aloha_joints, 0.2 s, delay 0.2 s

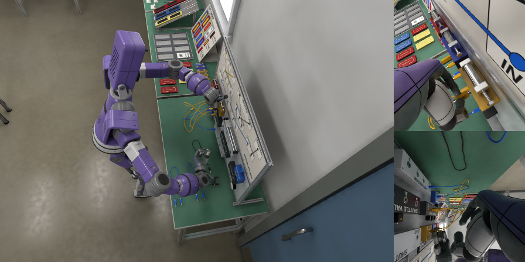R joints 80 68 -108 82 10 62 -95, 454 -226 233, 52 76 39, -32 60 -73, 6, tips 18 32 106, 18 62 107, 6 44 74, -10 41 66. L joints 93 10 -80 71 61 -104 148, 556 15 251, 18 -35 -92, -8 -94 34, 0, tips 20 -36 106, 19 -56 108, 7 -45 63, -10 -43 56. Torso joints 525. Base. Camera 153 -886 1576, 17 50 -85, 98 -19 8
[1.622, 0.172, -1.395, 1.231, 1.064, -1.812, 2.575, 0.00, 0.020, -0.036, 0.106, 0.019, -0.056, 0.108, 0.007, -0.045, 0.063, -0.010, -0.043, 0.056, 1.396, 1.182, -1.877, 1.434, 0.166, 1.078, -1.657, 0.07, 0.018, 0.032, 0.106, 0.018, 0.062, 0.107, 0.006, 0.044, 0.074, -0.010, 0.041, 0.066, 0.525, 0.000, 0.000, 0.000]

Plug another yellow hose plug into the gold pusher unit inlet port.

[1.628, 0.153, -1.396, 1.174, 1.056, -1.792, 2.541, 0.00, 0.022, -0.059, 0.091, 0.025, -0.034, 0.090, 0.007, -0.045, 0.063, -0.010, -0.043, 0.056, 1.395, 1.177, -1.876, 1.427, 0.167, 1.081, -1.656, 0.07, 0.017, 0.031, 0.107, 0.018, 0.063, 0.108, 0.006, 0.044, 0.075, -0.010, 0.041, 0.066, 0.525, 0.000, 0.000, 0.000]
